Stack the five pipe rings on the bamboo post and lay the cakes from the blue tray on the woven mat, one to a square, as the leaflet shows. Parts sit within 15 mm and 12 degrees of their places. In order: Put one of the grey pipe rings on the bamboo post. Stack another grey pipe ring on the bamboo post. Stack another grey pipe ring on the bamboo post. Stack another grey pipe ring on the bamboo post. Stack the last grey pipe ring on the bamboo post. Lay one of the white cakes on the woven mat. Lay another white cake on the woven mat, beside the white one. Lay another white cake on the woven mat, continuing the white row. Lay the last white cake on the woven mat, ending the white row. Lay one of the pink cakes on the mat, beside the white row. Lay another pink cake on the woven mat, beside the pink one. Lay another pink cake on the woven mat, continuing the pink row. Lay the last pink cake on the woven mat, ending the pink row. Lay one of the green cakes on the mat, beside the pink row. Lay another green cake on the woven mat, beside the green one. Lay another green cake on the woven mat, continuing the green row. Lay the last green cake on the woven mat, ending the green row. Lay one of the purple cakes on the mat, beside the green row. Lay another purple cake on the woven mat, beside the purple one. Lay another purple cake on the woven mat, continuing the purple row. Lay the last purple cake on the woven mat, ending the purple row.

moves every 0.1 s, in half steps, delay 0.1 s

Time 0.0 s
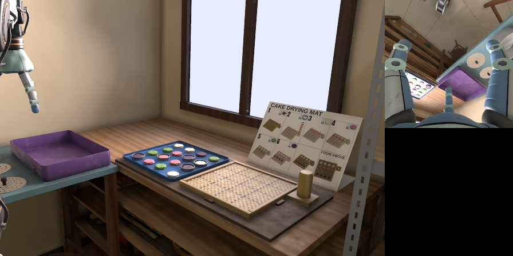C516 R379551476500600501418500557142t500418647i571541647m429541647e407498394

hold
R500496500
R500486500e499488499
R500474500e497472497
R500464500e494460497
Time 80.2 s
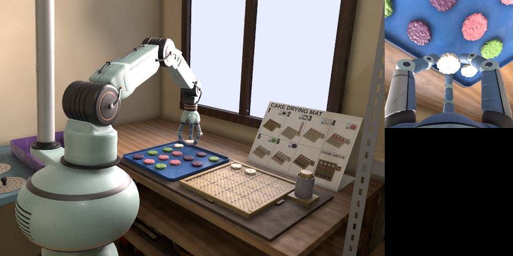C516 R500622626500600501419500559046t500469646i527516647m473516647e468518557

R520498478
R536496458
R553494441
R562496430
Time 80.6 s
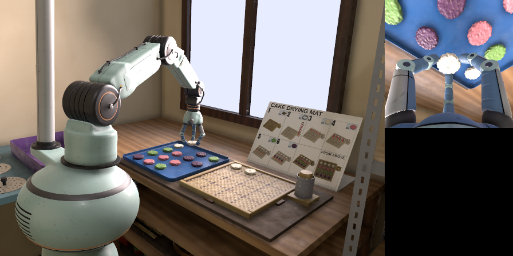C516 R504622621500600501419500559046t500469646i527516647m473516647e470515554

R567498423
R570498422
R570498422
R570498422
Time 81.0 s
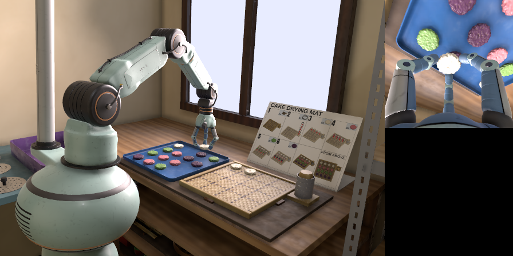C516 R520621603500600501419499559046t500469646i527516647m473516647e481508544

R567500423
R570500422
R570500422
R568500421
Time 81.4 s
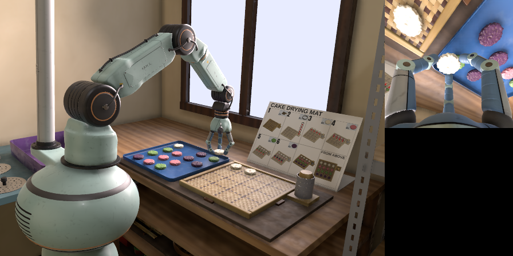C516 R534621588500600501419499559046t500469646i527516647m473516647e487506537

R570500422
R569500424
R570500422
R570500422
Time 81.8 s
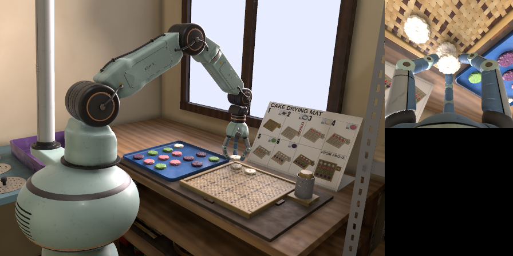C516 R551621568500600500419499559046t500469646i527516647m473516647e497506526

R568502421
R567504423
R565510427
R554522440
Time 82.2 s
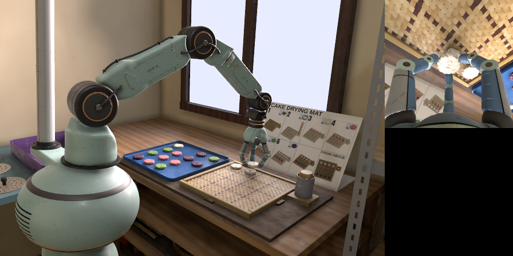C516 R566622551500600500419499559046t500469646i527516647m473516647e504510517

R538530457
R520532478
R505526493
R500516500
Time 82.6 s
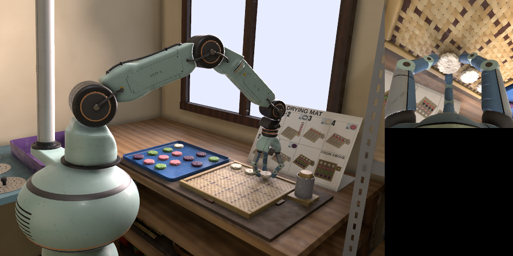C516 R573627543499600500419499559046t500469646i527516647m473516647e508515515

R499510502t500506498i491495497m509496497
Rt500502499i497498499m503498499
Rt500499500i501501500m499500500
Rt500497500i503502500m497502500
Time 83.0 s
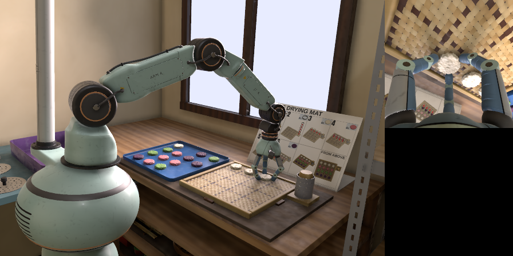C516 R573630543500600500419500559048t500468646i528516647m472516647e509517515

Rt500495500i504503500m496503500
Rt500494500i506503500m494503500
Ri505503500m494503500
Rt500498500i504502500
Ri503502500m497502500
